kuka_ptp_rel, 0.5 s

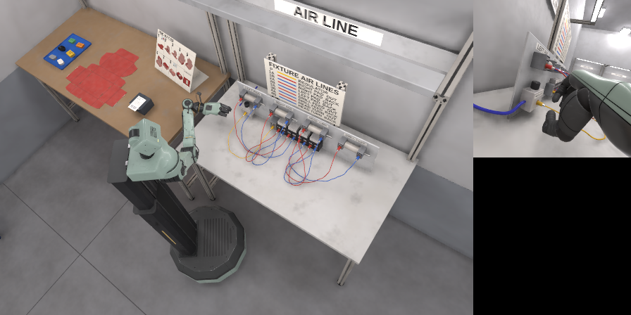R joints -91 35 70 -78 -104 100, 310 596 96, 66 12 -74, 71 -43 56, 12, tips 22 35 128, 23 78 130, 8 53 89, -13 49 80. Torso joints 615. Base. Camera 609 -826 1925, -12 50 -86, 99 -2 -15

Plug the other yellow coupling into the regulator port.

PTP_REL {A1 -1.73, A2 -1.70, A3 5.62, A4 0.07, A5 -0.56, A6 -3.31}
GRIP(12.0)
